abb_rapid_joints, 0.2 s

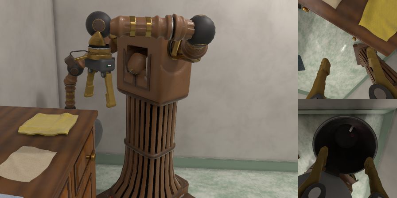R joints 51 38 12 54 -110 14 132, 218 -521 416, 0 0 -100, -87 -50 0, 100. L joints 113 41 72 81 106 89 -143, 542 275 982, 1 0 -100, 0 -100 0, 100. Torso joints 330. Camera 945 858 1220, -69 -65 -32, -70 71 5
T_ROB_R: MoveAbsJ [51.0,38.3,12.2,54.1,-109.7,13.7,132.5], vmax, fine, tool0;
T_ROB_R: g_MoveTo 99.6;
T_ROB_L: MoveAbsJ [112.8,41.3,71.8,80.8,106.3,88.9,-143.2], vmax, fine, tool0;
T_ROB_L: g_MoveTo 100.0;
Set_torso [330.5];

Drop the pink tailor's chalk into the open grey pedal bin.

T_ROB_R: MoveAbsJ [65.3,53.8,20.1,74.9,-113.3,1.1,117.2], vmax, fine, tool0;
T_ROB_L: MoveAbsJ [112.9,41.5,71.8,80.9,106.4,89.0,-143.1], vmax, fine, tool0;
